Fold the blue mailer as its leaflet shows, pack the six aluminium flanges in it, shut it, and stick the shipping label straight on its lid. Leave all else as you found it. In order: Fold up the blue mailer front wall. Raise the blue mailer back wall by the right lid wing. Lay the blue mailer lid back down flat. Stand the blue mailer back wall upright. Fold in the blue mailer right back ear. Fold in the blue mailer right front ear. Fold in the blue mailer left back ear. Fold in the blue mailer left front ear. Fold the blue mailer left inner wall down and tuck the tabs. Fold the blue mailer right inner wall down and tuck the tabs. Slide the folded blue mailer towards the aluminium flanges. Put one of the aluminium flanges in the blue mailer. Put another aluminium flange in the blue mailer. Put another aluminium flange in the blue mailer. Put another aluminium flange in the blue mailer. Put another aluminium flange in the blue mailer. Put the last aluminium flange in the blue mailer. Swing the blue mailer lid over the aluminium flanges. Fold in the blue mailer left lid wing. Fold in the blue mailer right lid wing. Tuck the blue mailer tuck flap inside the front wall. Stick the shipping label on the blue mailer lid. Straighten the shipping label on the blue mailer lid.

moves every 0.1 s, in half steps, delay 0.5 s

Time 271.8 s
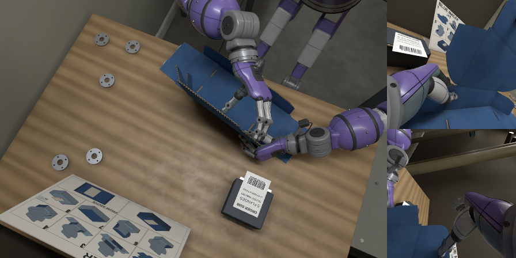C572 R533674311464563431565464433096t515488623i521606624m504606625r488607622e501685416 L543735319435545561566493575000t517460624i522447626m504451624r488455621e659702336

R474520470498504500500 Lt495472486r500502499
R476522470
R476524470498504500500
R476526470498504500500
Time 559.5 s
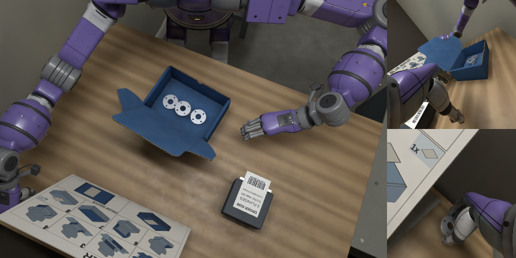C572 R376740266500600499477499403047t515511624i524572625m506574626r490542557e407701359 L554721320474597497596526511089t515505624i521401625m504401625r487401622e630674382

B486525480
R502498502 B484529477
B482532474
B481535471
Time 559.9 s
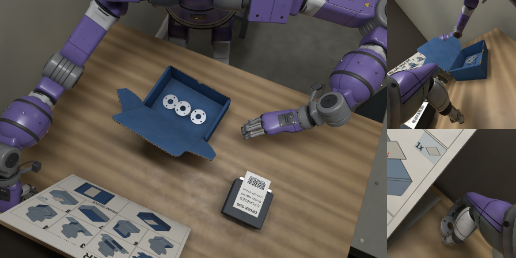C572 R377740271500600500475500403047t515511625i524572625m506574626r490542558e410701363 L555722321474597498596526509089t515505624i521401625m504401625r487401622e632674381

B481536470
B480538469
B480538469
B480538469
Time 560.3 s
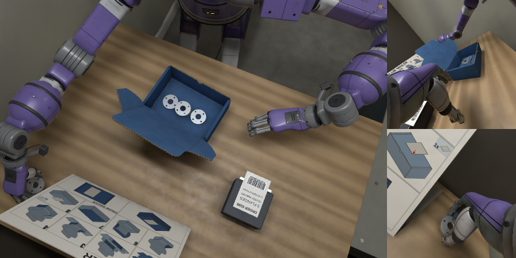C572 R379740286500600500469500405047t515511625i524572625m506574626r490542558e418701375 L561722324474597500597526502089t515505624i521401625m504401625r487401622e642674378

B481537470
B482535472
B483532474
B484528476
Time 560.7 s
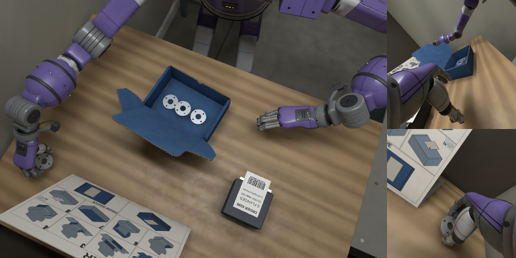C572 R384740305500600499460499408047t515511625i524572625m506574626r490542558e431701390 L568721326474597502596526493089t515505624i521401625m504401625r487401622e654674373

B486524479
B489520483
Rt501508500 B492514488
B495510492
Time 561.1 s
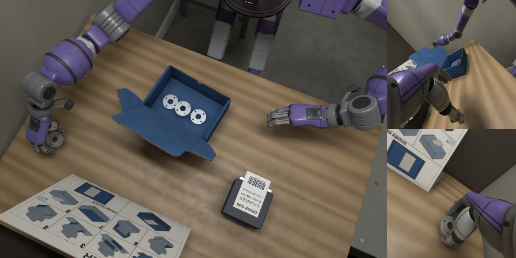C572 R390740320500600499453499412047t515511625i524572625m506574626r490542558e441701400 L575722328474597504596526486089t515505624i521401625m504401625r487401622e663674369

hold
hold
hold
hold
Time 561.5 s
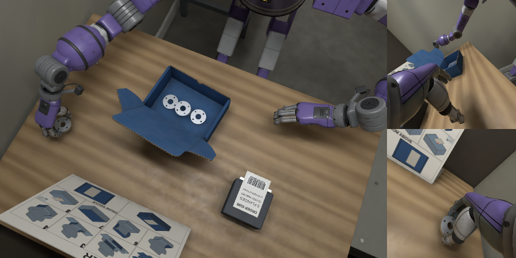C572 R395739332500600499448499414047t515511625i524572625m506574626r490542558e451701410 L580721329474597505595526480089t515505624i521401625m504401625r487401622e670674364

hold
R518500512500494500500
R538502524500488500500
R562502538500482500500
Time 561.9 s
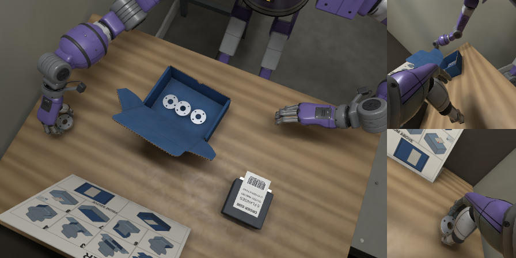C572 R395740333500600500448499415047t515511625i524572625m506574626r490542558e454701412 L580722328474597506594526480089t515505624i521401625m504401625r487401622e672674363

R582500549500476500500
R590502555500474498500
R592502559500472498500
R592500561500472498500
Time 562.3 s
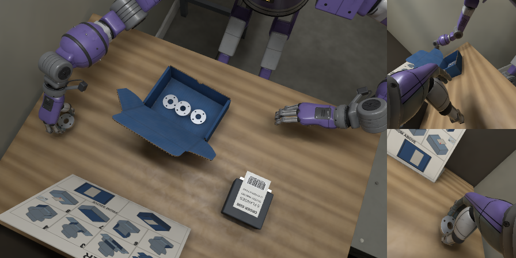C572 R399740336499600500451499413047t515511625i524572625m506574626r490542558e454704416 L580722328474597506594526480089t515505624i521401625m504401625r487401622e672674363

R592498561502474498500
R596498561502474498500
R594500561500476498500
R588502561500478496500
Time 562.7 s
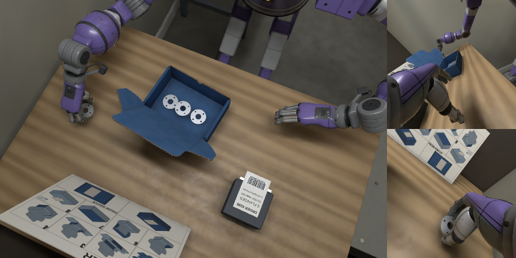C572 R415740345499600499465499406047t515511625i524572625m506574626r490542558e454711430 L580722328474597506594526480089t515505624i521401625m504401625r487401622e672674363

R582502561502478496500
R574500555502480498500e524506556
R562500544502482498500
R552498534502486498500
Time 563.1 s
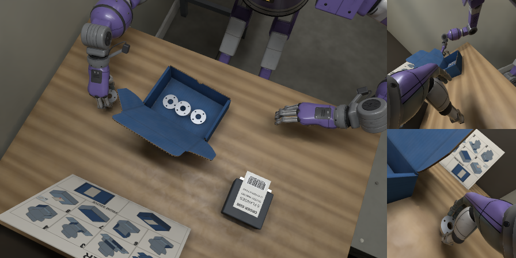C572 R434740358499600499484499401047t515511625i524572625m506574626r490542558e457715448 L580722328474597506594526480089t515505624i521401625m504401625r487401622e672674363

R536498522500490500500
R520500512
hold
hold
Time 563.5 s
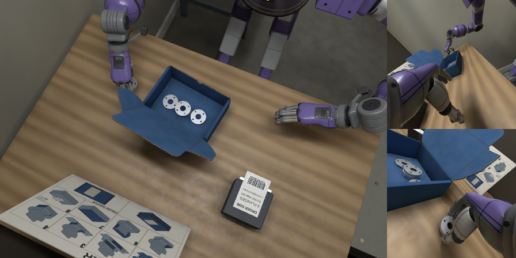C572 R452740371500600499500499400047t515511625i524572625m506574626r490542558e463716464 L580722328474597506594526480089t515505624i521401625m504401625r487401622e672674363

hold
R498484498502494498500
R496466496500486500500
R492448492500478500500
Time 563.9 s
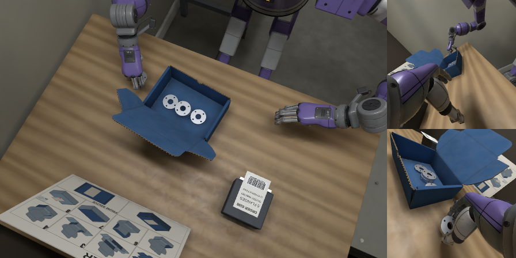C572 R457740374500600499504499400047t515511625i524572625m506574626r490542558e464716468 L580722328474597506594526480089t515505624i521401625m504401625r487401622e672674363

R496438486500474500500
R510430476500474500500
R528434468500478500500
R548454460500486500500e474484446
R562482458500494498500
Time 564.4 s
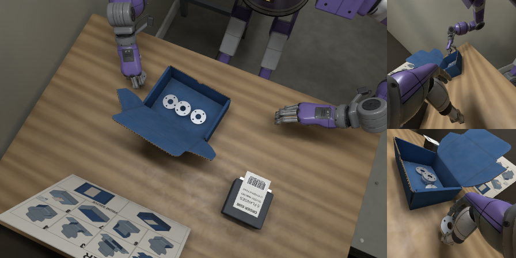C572 R457735374500600499511499401047t515511625i524572625m506574626r490542558e460712465 L580721328474597505594526480089t515505624i521401625m504401625r487401622e672674363

R578494453
R588496449
R596498447e517532412
R600502447
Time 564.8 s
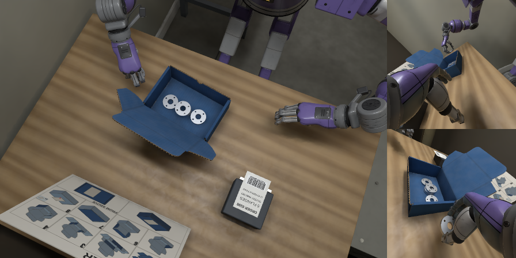C572 R459722369500600499527499404047t515511625i524572625m506574626r490542558e452706458 L580722328475597505594526480089t515505624i521401625m504401625r487401622e672674363

R598502449t499507500
R592500451
R582498457
R570498463
